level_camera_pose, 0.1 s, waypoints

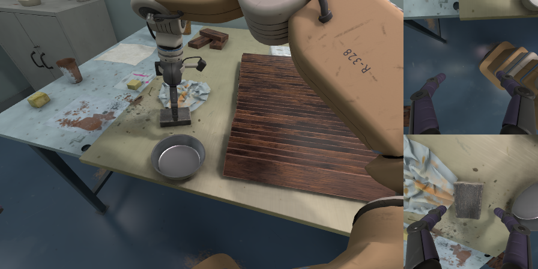R -81 330 445, -5 100 6, 13 7 -99, 93, tips 0 -56 146, 0 54 146. L -350 251 115, 6 98 20, 96 -1 -28, 100, tips 0 58 146, 0 -58 147. Camera 1179, 0 72 70, 100 0 0
R480582361495600506513507401093t500500500i500500500 L413563279506598520596499472100t500500500i500500500

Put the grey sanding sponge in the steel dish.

R478586362496600506514506401085t500504500i500495500 L413563279506598520596500472100t500501500
